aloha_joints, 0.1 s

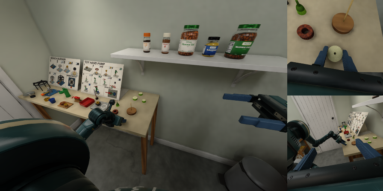R joints 43 27 -14 96 -59 87 -46, 440 -93 1082, -20 98 -8, 98 20 -5, 110. L joints -18 32 17 129 -149 73 11, 404 376 799, 65 3 -76, 5 -100 0, 40. Torso joints 330. Base. Camera 106 43 1276, 72 41 -56, 49 -87 0
[-0.311, 0.554, 0.304, 2.250, -2.604, 1.281, 0.189, 0.36, 0.748, 0.468, -0.238, 1.679, -1.035, 1.510, -0.799, 1.00, 0.330, 0.000, 0.000, 0.000]

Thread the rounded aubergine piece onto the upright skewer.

[-0.207, 0.592, 0.303, 2.268, -2.568, 1.395, 0.219, 0.31, 0.748, 0.468, -0.238, 1.678, -1.035, 1.510, -0.799, 1.00, 0.330, 0.000, 0.000, 0.000]
